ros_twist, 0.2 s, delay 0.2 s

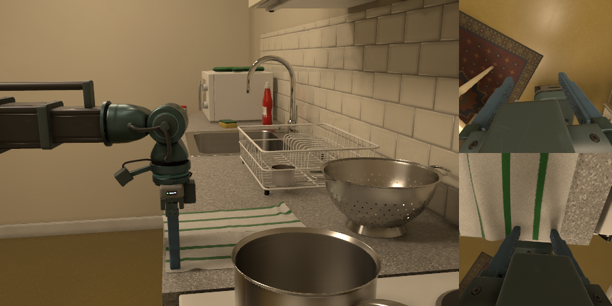R -23 -700 14, -1 -1 -100, -100 0 1, 52. L 793 169 13, 0 0 -100, 0 -100 0, 80. Camera -756 -702 361, 97 -13 -22, -14 -99 -1

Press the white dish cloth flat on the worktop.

right_twist: {linear: {x: 0.000, y: 0.000, z: 0.000}, angular: {x: 0.00, y: 0.00, z: 0.00}}
right_gripper: {position: 0.080}
left_twist: {linear: {x: 0.000, y: 0.000, z: 0.000}, angular: {x: 0.00, y: 0.00, z: 0.00}}
left_gripper: {position: 0.080}
